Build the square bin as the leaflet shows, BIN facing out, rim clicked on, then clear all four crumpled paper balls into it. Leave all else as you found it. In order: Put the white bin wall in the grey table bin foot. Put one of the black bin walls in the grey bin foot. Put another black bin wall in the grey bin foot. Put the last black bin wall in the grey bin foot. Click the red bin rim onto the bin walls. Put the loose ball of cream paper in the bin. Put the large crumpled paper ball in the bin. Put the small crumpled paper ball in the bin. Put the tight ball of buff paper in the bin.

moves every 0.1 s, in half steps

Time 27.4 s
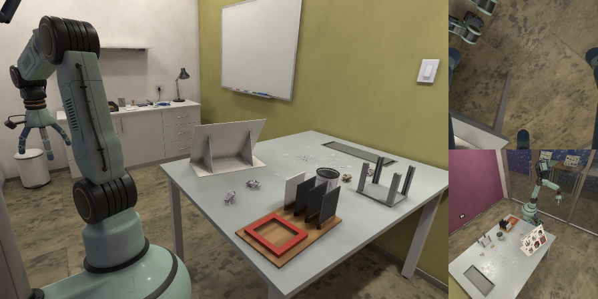C522 R344583453500600501436500577142t500418647i571541647m429541647e411497403

B425501500
B425501500
B426501500
B425500500
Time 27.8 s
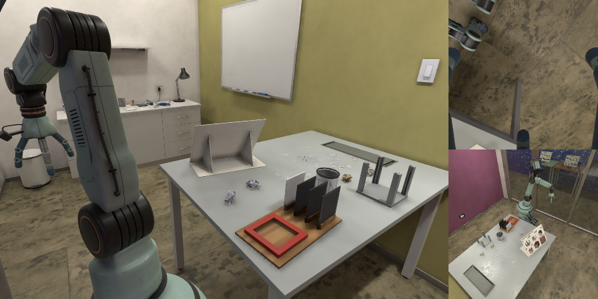C522 R362583426500600501436500577142t500418647i571541647m429541647e430497376

B427500501
B429501501
B431501500
B431500500
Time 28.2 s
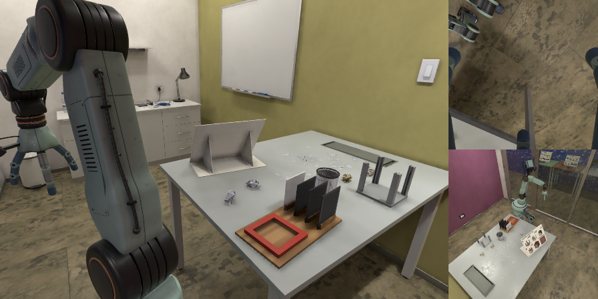C522 R380583399500600501436500576142t500418647i571541647m429541647e448497349

B431500500
B433501500
B435501500
B438500501
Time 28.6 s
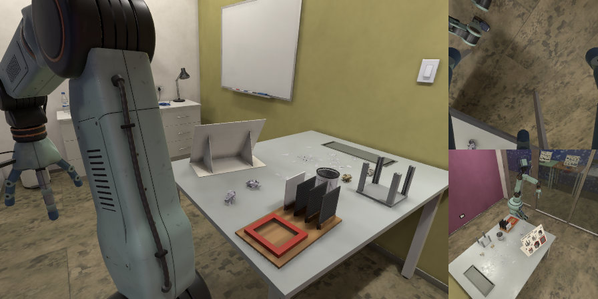C522 R397583374500600501436500576142t500418647i571541647m429541647e464497325

B439500501
B443500500
B444501500
B448501500
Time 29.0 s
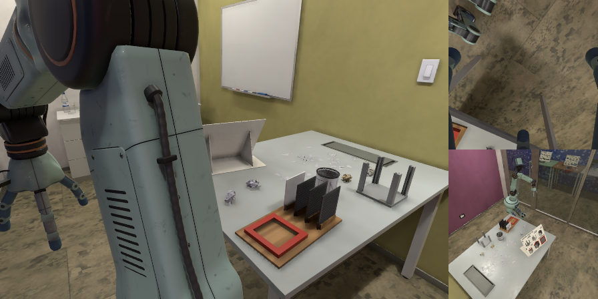C522 R411583353500600501435500576142t500418647i571541647m429541647e479497303

B450500500
B454500500
B456500501
B459500501
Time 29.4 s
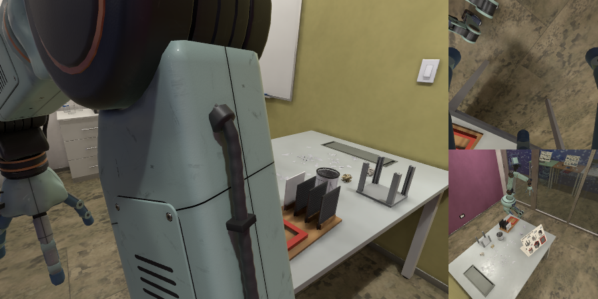C522 R423583335500600501435500576142t500418647i571541647m429541647e491497286

B462500500
B465501500
B468501500
B472500500
